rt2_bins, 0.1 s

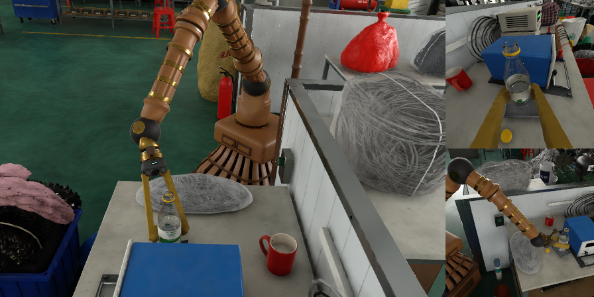R 1005 492 857, 32 74 -60, 92 -40 0, 63. Camera 1471 1098 1587, -64 -58 -51, -69 72 5

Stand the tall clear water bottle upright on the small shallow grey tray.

0 128 128 124 128 128 128 167
